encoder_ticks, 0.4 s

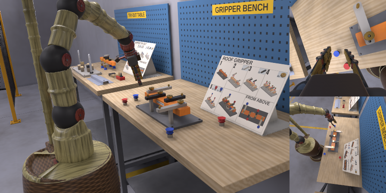R joints -38 -4 28 95 -1 38 58, 510 368 142, 31 23 -92, -29 -90 -32, 48. Torso joints 80. Base. Camera -117 -1114 521, 39 88 -29, 90 -43 -8
1621,1999,2365,3129,2042,2486,2707,48,80,0,0,2048

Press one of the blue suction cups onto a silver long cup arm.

1585,2018,2397,3137,2048,2396,2215,48,80,0,0,2048
